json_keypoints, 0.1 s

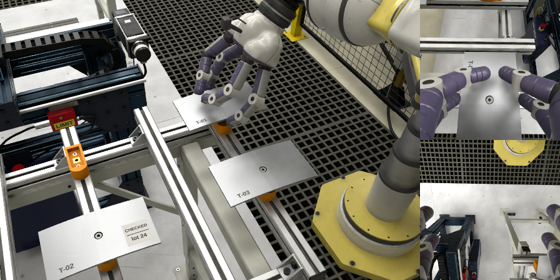R 576 11 237, 0 0 -100, -59 81 0, 202, tips 29 -117 235, 29 116 235, -29 116 235, -29 -116 235. L 712 427 93, 50 34 -80, 56 -83 0, 13, tips 29 27 230, 29 -12 227, -29 -69 235, -29 68 234. Camera 578 1228 783, 12 -68 -72, -98 -18 1
{"right": {"points": [576.1, 11.5, 356.7, 641.5, -78.1, 236.7, 510.8, 101.0, 236.7], "thumb": [29.5, -116.7, 234.6], "index": [29.5, 116.5, 234.7], "middle": [-29.5, 116.5, 234.7], "ring": [-29.5, -116.4, 234.7]}, "left": {"points": [652.3, 387.0, 188.5, 721.3, 413.9, 92.6, 702.8, 441.1, 92.6], "thumb": [29.5, 26.9, 229.5], "index": [29.5, -11.6, 226.6], "middle": [-29.5, -69.1, 234.5], "ring": [-29.5, 68.2, 234.5]}}

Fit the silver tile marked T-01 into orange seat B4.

{"right": {"points": [576.0, 11.5, 356.6, 641.4, -78.0, 236.6, 510.7, 101.1, 236.6], "thumb": [29.5, -116.6, 234.7], "index": [29.5, 116.3, 234.7], "middle": [-29.5, 116.3, 234.7], "ring": [-29.5, -116.3, 234.7]}, "left": {"points": [651.4, 387.0, 186.7, 720.3, 413.6, 90.6, 701.7, 441.1, 90.6], "thumb": [29.5, 26.0, 228.9], "index": [29.5, -11.5, 226.6], "middle": [-29.5, -39.6, 230.9], "ring": [-29.5, 38.6, 230.7]}}
